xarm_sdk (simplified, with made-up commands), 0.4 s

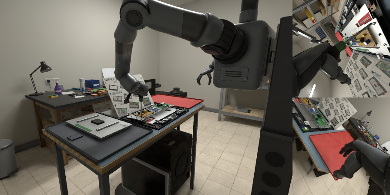R 447 -535 184, 0 0 -100, 86 51 0, 63, tips 16 7 123, 27 86 125, 6 86 125, -16 86 121. L 573 147 186, 88 -41 -23, 46 86 22, 29, tips 16 6 124, 24 -39 69, 6 -41 67, -13 -37 60. Base. Camera -131 809 370, 67 -71 -22, -73 -69 -1
right.set_servo_cartesian([446.9, -535.3, 183.8, 179.9, -0.2, 120.9])
right.set_gripper_position(554)
right.move_thumb(16.5, 7.1, 123.4)
right.move_index(27.1, 86.0, 124.7)
right.move_middle(5.6, 86.2, 124.8)
right.move_ring(-16.1, 86.0, 121.2)
left.set_servo_cartesian([573.5, 147.1, 186.3, 135.9, 71.3, 109.5])
left.set_gripper_position(258)
left.move_thumb(16.5, 6.0, 123.5)
left.move_index(24.3, -38.7, 68.9)
left.move_middle(5.6, -40.6, 66.8)
left.move_ring(-12.9, -36.8, 59.7)
base.move(0.0, 0.0, 0.0)

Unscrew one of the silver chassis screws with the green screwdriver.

right.set_servo_cartesian([447.1, -535.2, 183.8, 179.9, -0.3, 120.9])
right.set_gripper_position(549)
right.move_thumb(16.7, 7.7, 123.4)
right.move_index(27.3, 85.3, 124.7)
right.move_middle(5.6, 86.8, 124.6)
right.move_ring(-16.3, 86.0, 121.2)
left.set_servo_cartesian([562.7, 130.9, 186.0, 136.5, 70.8, 92.7])
left.set_gripper_position(281)
left.move_index(24.3, -39.9, 66.9)
left.move_middle(5.6, -42.9, 61.5)
left.move_ring(-12.9, -37.0, 58.4)
base.move(0.0, 0.1, 0.0)
